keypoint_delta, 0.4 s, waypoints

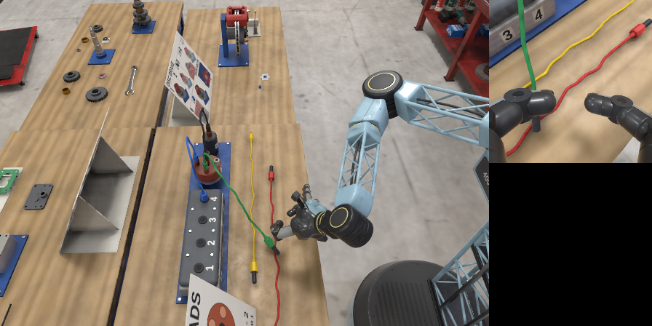R 90 962 580, -50 70 51, 72 1 70, 29, tips 0 -27 158, 30 123 158, 0 25 160, -30 124 157. Camera 1928, -3 77 64, 100 3 0

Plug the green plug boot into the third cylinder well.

R467510450524527486535526487t500500500i500501499m500501500r500500500
